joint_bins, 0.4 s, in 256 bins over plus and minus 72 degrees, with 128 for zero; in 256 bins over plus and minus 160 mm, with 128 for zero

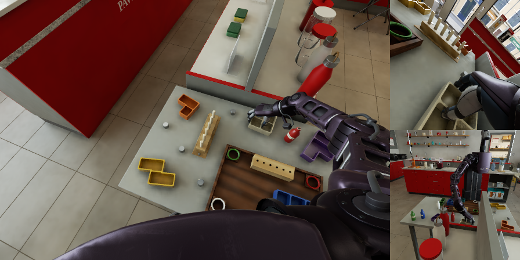R joints 42 50 -70 48 125 -46 -89, 481 -344 23, 0 -1 -100, 57 82 -1, 45, tips 15 13 107, 20 70 107, 2 70 106, -8 34 56, -18 33 50. Torso joints 846. Base. Camera 116 -13 699, 48 -7 -88, -15 -99 0

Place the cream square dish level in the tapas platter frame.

128 129 127 130 128 129 129 96 126 128 128 129 128 128 128 128 128 128 128 128 128 128 128 128 128 128 128
